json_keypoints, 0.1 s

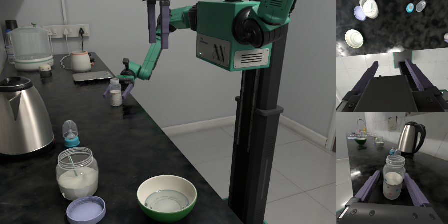R 439 -224 45, 56 79 -24, 81 -58 -1, 70. L 396 192 322, 0 0 -100, 0 -100 0, 80. Camera 656 912 441, -34 -86 -38, -93 37 0
{"right": {"points": [371.8, -319.2, 73.8, 402.6, -198.1, 45.4, 475.9, -250.2, 44.9]}, "left": {"points": [396.4, 192.3, 441.9, 396.3, 142.4, 321.9, 396.2, 242.4, 322.0]}}

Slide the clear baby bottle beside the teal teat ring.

{"right": {"points": [372.3, -319.6, 73.8, 402.6, -198.1, 45.4, 477.0, -251.1, 44.9]}, "left": {"points": [396.6, 192.4, 441.8, 396.6, 142.4, 321.8, 396.5, 242.4, 321.8]}}
